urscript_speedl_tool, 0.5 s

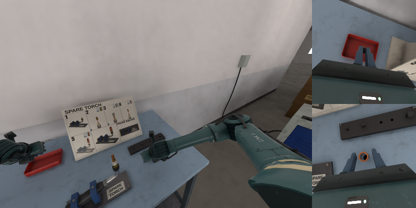R -46 527 391, -33 81 49, 83 0 55, 46. L -604 471 353, -37 77 52, 80 -1 59, 8. Base. Camera 573, 0 46 89, 100 0 0

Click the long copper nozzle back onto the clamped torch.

speedl(in_tool([-0.007, 0.000, 0.020, 0.00, 0.00, 0.00]), a=5) # right
rq_move(241) # right
speedl(in_tool([0.000, 0.000, 0.000, 0.00, 0.00, 0.00]), a=5) # left
rq_move(242) # left
set_base([0.000, 0.000, 0.000])
